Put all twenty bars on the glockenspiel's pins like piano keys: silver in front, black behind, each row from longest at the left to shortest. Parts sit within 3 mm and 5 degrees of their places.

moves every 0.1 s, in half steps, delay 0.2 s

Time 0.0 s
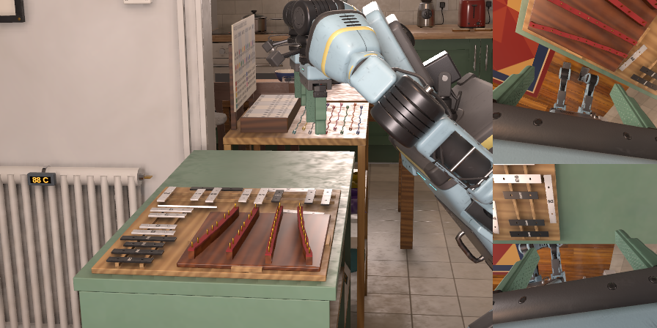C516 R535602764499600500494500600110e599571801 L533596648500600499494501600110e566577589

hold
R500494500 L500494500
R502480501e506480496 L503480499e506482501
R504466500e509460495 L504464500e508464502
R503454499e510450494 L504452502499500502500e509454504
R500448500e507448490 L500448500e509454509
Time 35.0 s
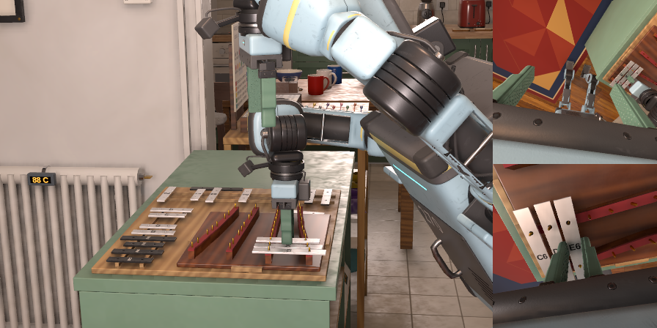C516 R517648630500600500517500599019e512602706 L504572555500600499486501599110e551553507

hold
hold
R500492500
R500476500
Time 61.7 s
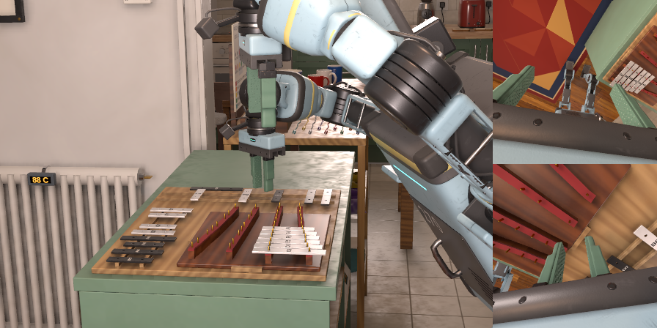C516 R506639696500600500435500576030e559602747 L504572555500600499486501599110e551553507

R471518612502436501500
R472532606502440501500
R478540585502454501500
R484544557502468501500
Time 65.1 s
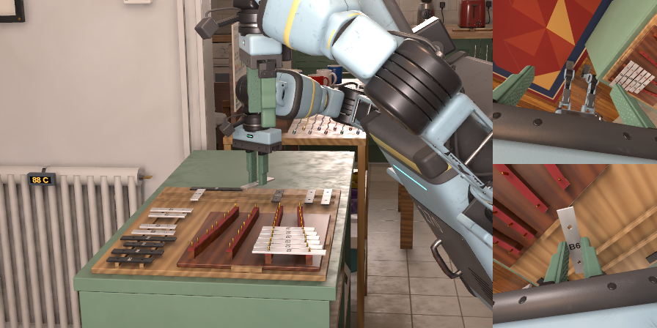C516 R505639704499600501428499570019e566603749 L504572555500600499486501599110e551553507

R530500390500566500500
R530502390498564499500
R529502392498562499500
R529506397498560499500
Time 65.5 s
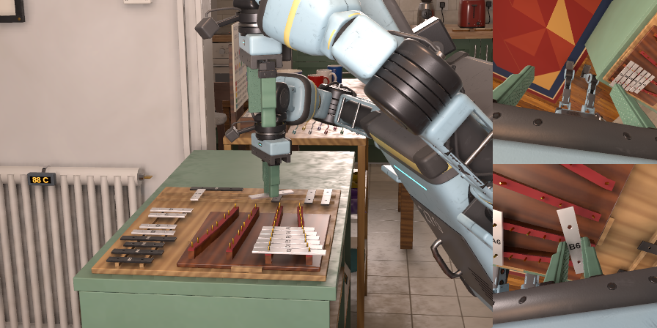C516 R512639680500600501470499595019e553602744 L504572555500600499486501599110e551553507

R526512413498552499500e430488451
R518522440500538500500e453490464
R510522465499522502500e473500478
R505516485
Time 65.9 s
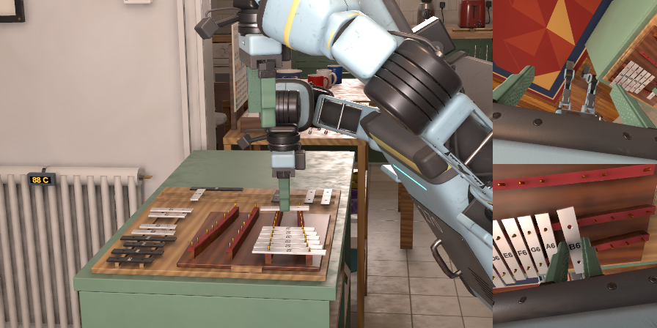C516 R517641661500600501507499600019e536600734 L503572555500600499486501599110e551553507

R502508496498502499500
hold
hold
hold
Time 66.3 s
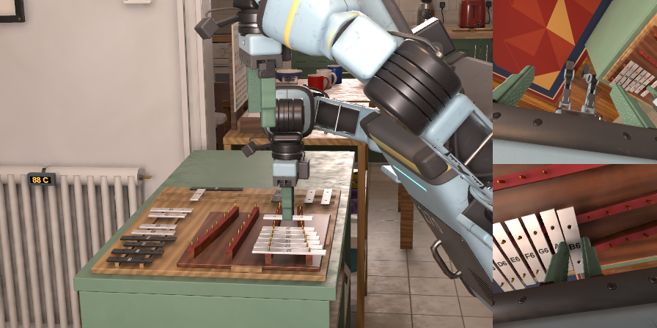C516 R519644656500600500518500598019e532600731 L504572555500600499486501599110e551553507

R499502502
R499504502
R500506500
R500508500
R500508500
R500508500
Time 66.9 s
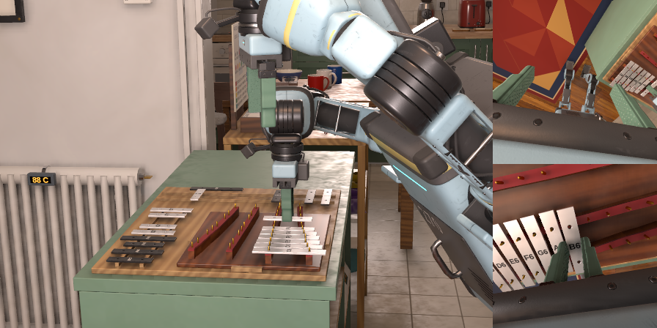C516 R519645656500600500517500598019e532601731 L504572555500600499486501599110e551553507

R500508500
R500508500
R500506500
hold
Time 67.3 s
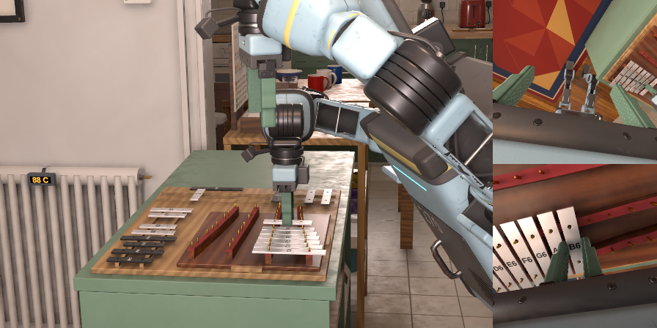C516 R519647656500600500517500598019e532601732 L504572555500600499486501599110e551553507

hold
R500500500500498500515
R500500500500498500511
hold
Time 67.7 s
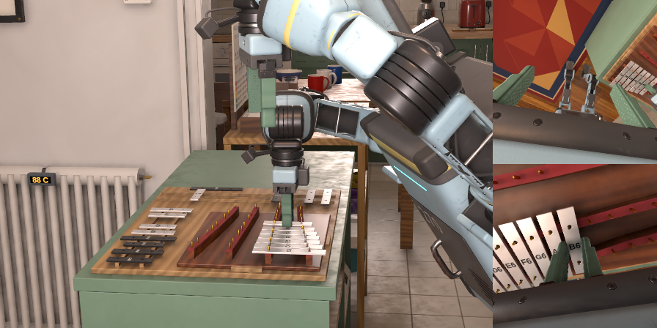C516 R519648656500600500517500598019e533602732 L504572555500600499486501599110e551553507

hold
R500492500
R500476500
R494464504
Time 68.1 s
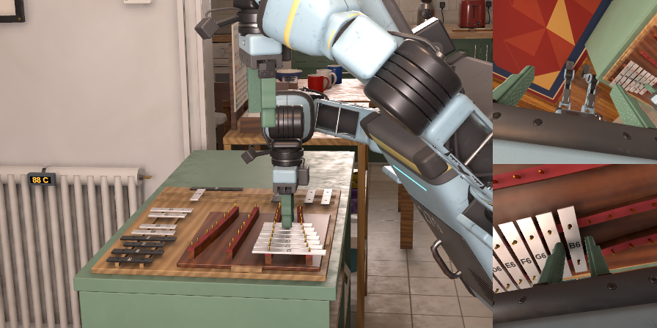C516 R519648656500600500517500599030e533602732 L504572555500600499486501599110e551553507

R486466511
R466474526
R441482545
R423490559500502500500
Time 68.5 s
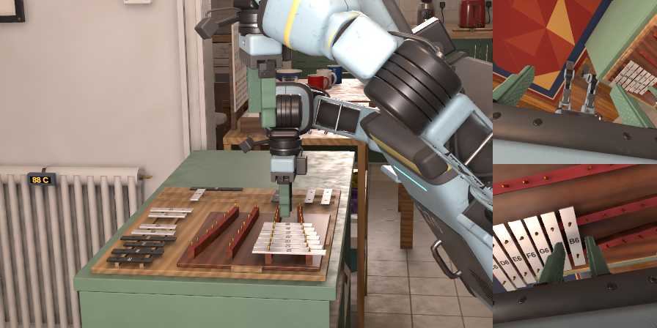C516 R517642658500600500516500599030e533600732 L504572555500600499486501599110e551553507

R413498567e521500517
R408500572
R406500573
R406502573
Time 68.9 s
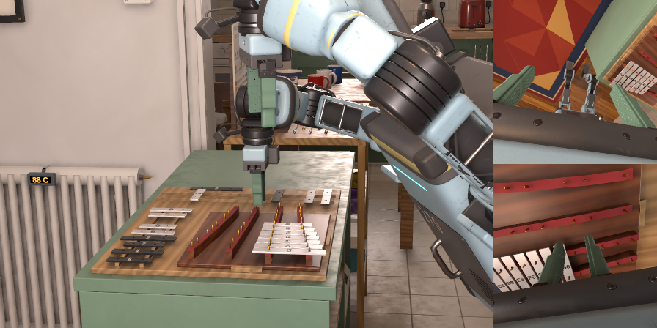C516 R501639670500600500517500598030e538600736 L504572555500600499486501599110e551553507

R406502573502500501500
R407502571
R407504571
R407514569
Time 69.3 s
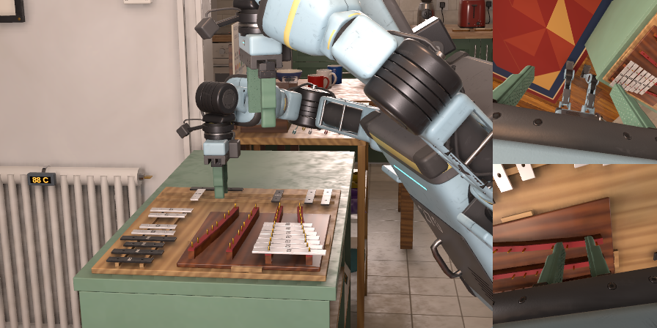C516 R481639686500600499517500598030e537601735 L504572555500600499486501599110e551553507

R410528568e467500471
R424538557e471504473
R448542539e475508479
R469536523
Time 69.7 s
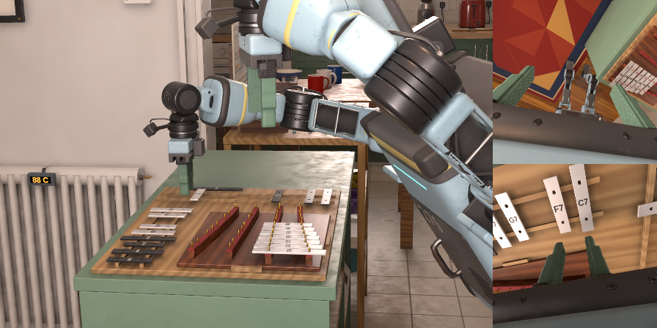C516 R461642701501600499517500598030e530601730 L504572555500600499486501599110e551552506

R485520508
R496510500
hold
R500502500
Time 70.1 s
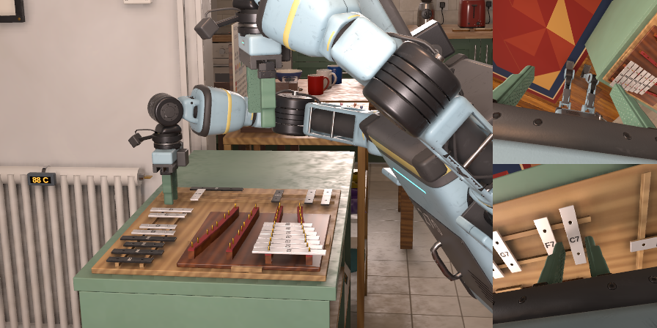C516 R453649707500600500517500598030e527603727 L503572555500600499486501599110e551553507

hold
hold
R502508501
R502516501
R502520501
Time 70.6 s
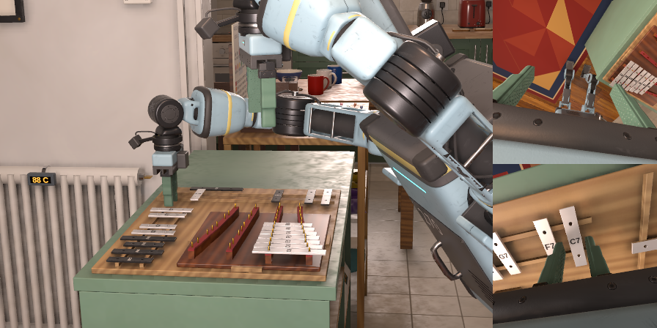C516 R453650707500600500517500598030e527603727 L504572555500600499486501599110e551553507

R499520502
R499514502
R500504500
hold
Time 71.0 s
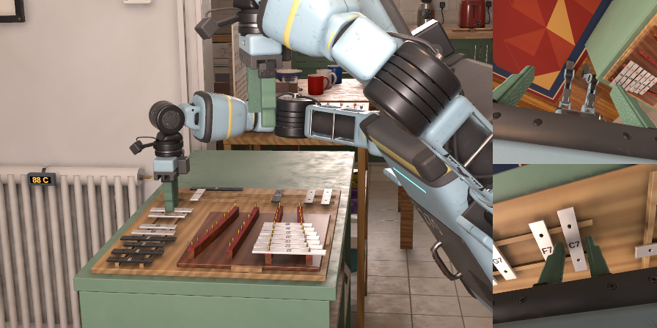C516 R453653707500600500517500598030e527605727 L504572555500600499486501599110e551553507

hold
R500500500500500500470
hold
hold
hold
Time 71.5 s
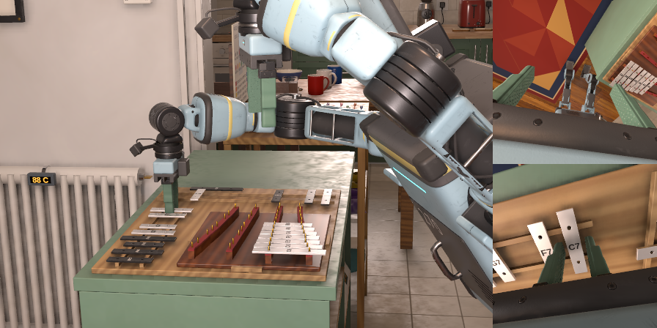C516 R453654707500600500517500598030e527605727 L504572555500600499486501599110e551553507

R500488500
R500466500
R504450495
R514450489
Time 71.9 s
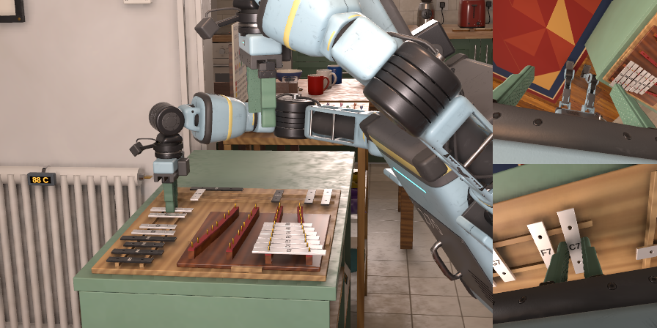C516 R453653707500600500517500598019e527605727 L503572555500600499486501599110e551553507

R535458477
R558466461
R578474448
R588484440e536494531
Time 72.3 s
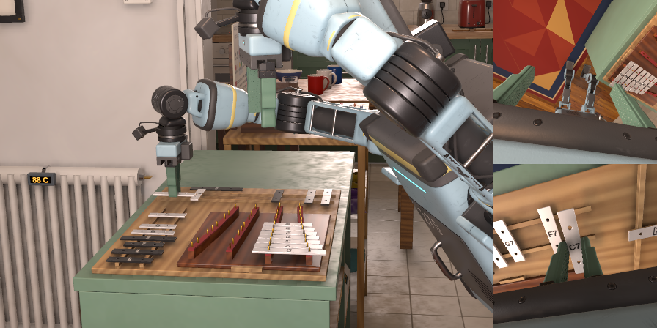C516 R457643705499600500517500598019e529602729 L503572555500600499486501599110e551553507

R594492438e535494528
R595498435e533498524
R595500435
R594500436
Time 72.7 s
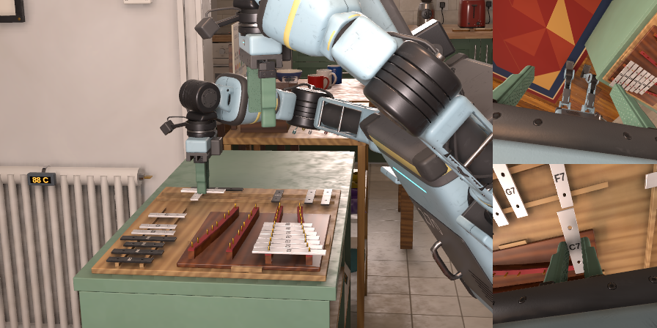C516 R476639692499600501517499598019e537601735 L504572555500600499486501599110e551553507

R596500437
R597500435
R594502436
R589506438
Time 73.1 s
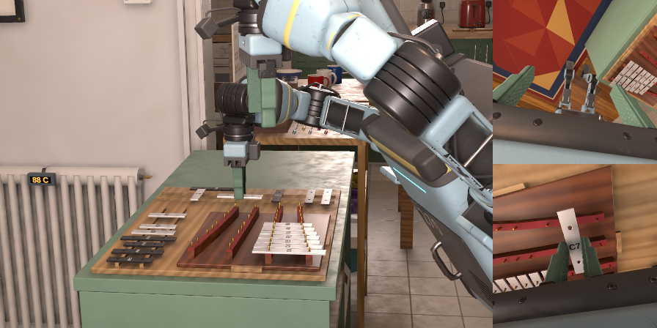C516 R496639678499600501517500598019e541601738 L504572555500600499486501599110e551553507

R573514448e485494490
R553524463e489498495
R532524480e492502494
R513516491e496504498
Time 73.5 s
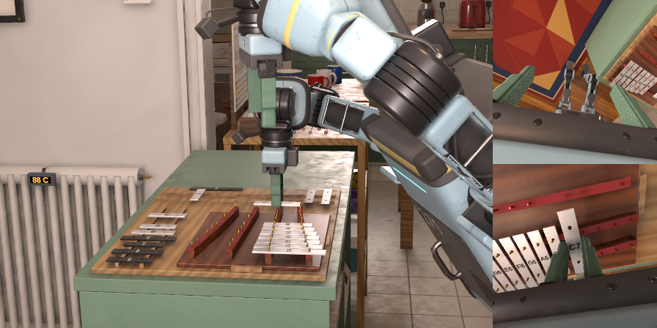C516 R514640667499600501517499599019e540600737 L504572555500600499486501599110e551553507

R504508497
hold
hold
hold
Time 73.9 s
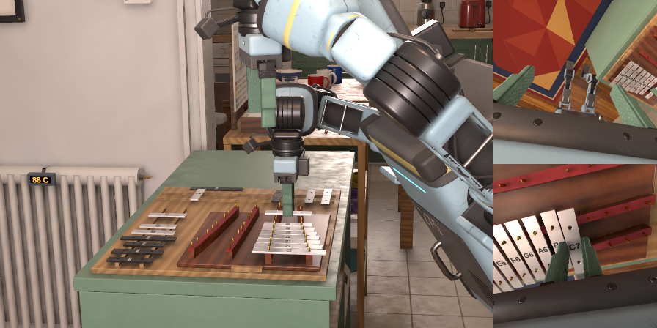C516 R519644663500600500517500598019e539601736 L503572555500600499486501599110e551553507

R500502500
R501504498
R501506498
R498508499
R500508500
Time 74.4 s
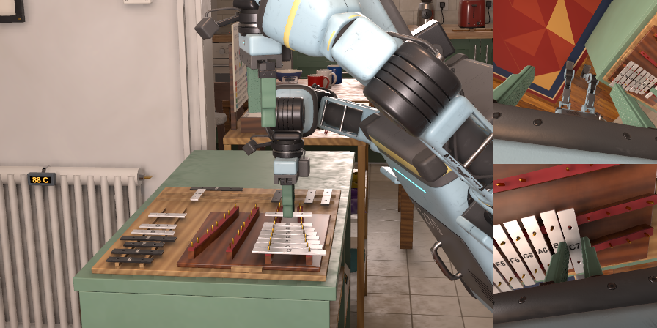C516 R520645663500600500517500598019e539601736 L504572555500600499486501599110e551553507

R500508500
R500508500
R500508500
hold
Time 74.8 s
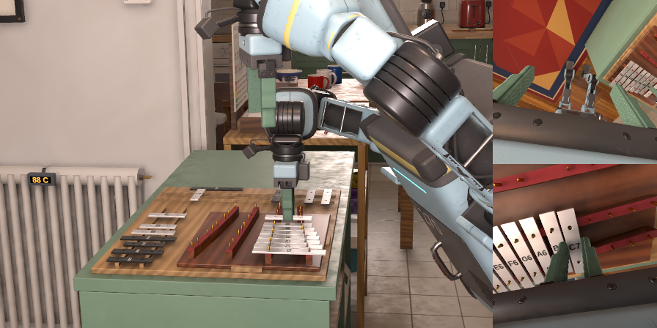C516 R519647663500600500517500598019e539602736 L504572555500600499486501599110e551553507

R500502500
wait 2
R500500500500500500515
R500500500500500500511
hold
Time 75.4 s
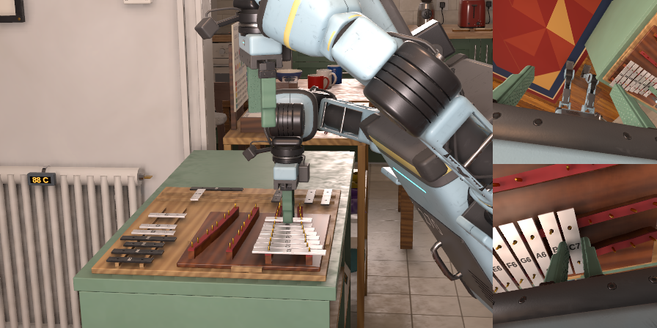C516 R519648663500600500517500598019e539602736 L504572555500600499486501599110e551553507

hold
R500492500
R500474500
R493464501
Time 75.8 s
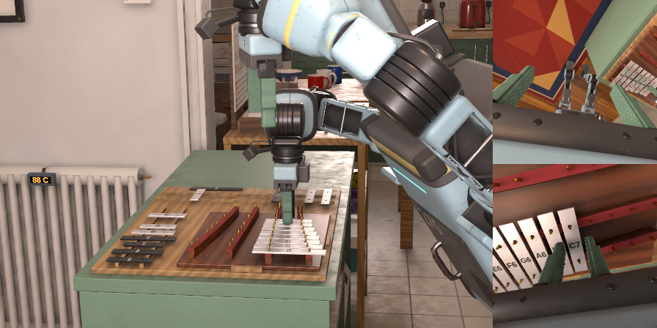C516 R519648663500600500517500598030e539602736 L504572555500600499486501599110e551553507

R479466501
R456476504
R424484506
R397490506e469496476
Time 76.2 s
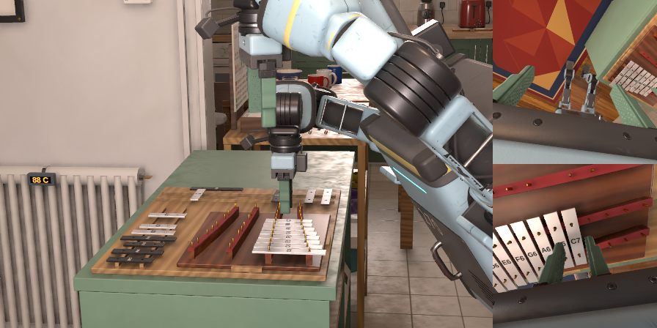C516 R517641663500600500517500598030e538600736 L504572555500600499486501599110e551553507

R384496507e465494472
R377500508e460498463
R377502508e457500460
R377504508e454496452
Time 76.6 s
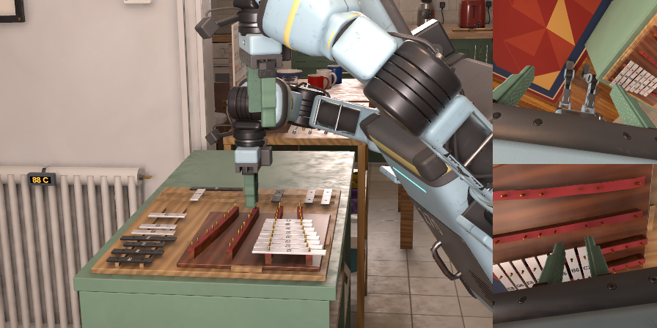C516 R497639664501600500517500598030e532599731 L504572555500600499486501599110e551553507

R377506508
R379514509
R381528508
R402538506
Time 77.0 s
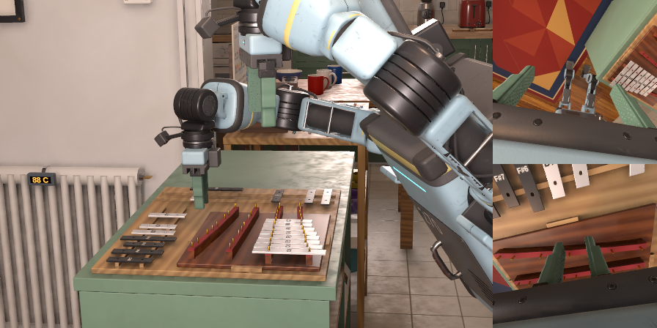C516 R470639666501600500517500598030e522599720 L504572555500600499486501599110e551553507

R431544505
R459536503
R484524501
R496510500
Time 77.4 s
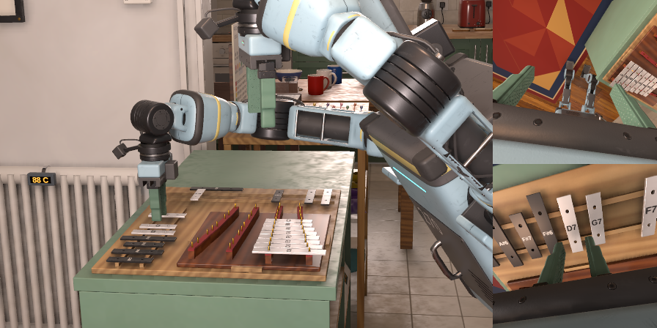C516 R450645667501600500517500598030e513602708 L503572555500600499486501599110e551553507

hold
hold
R499510502
R499518502
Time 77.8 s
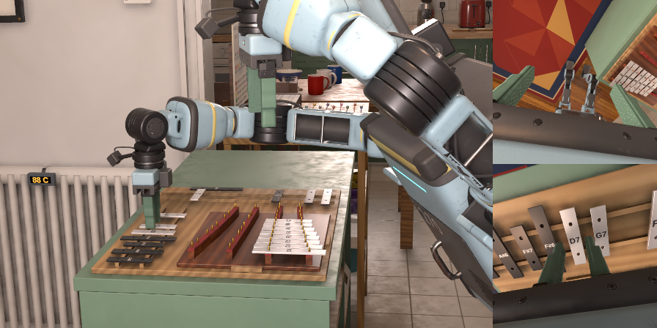C516 R446650668500600500517500598030e512603706 L504572555500600499486501599110e551553507

R500522500e501502503
R500518500
R500510500
hold
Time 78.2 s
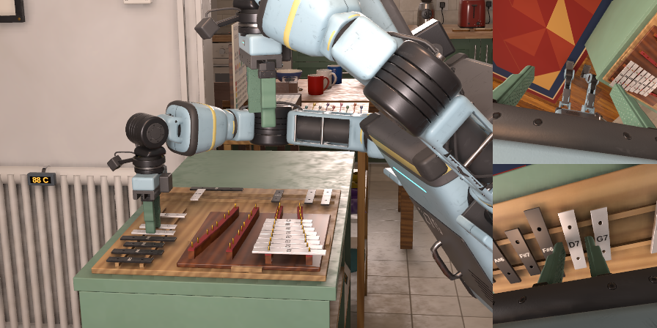C516 R446653668500600500517500598030e512604707 L503572555500600499486501599110e551553507

hold
hold
R500500500500500500470
hold
hold
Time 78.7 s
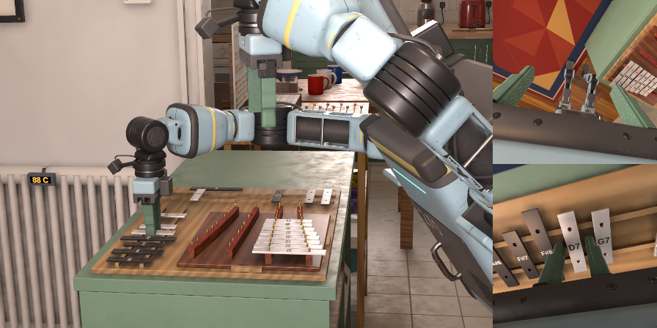C516 R446654668500600500517500598030e512605707 L504572555500600499486501599110e551554507

hold
R500488500
R500466500
R507452499
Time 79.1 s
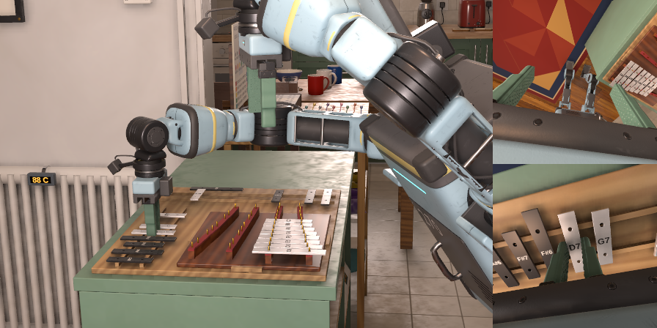C516 R446654668500600500517500598019e512605707 L504572555500600499486501599110e551554507

R520450501
R544458501
R574466502
R602476504e544490565
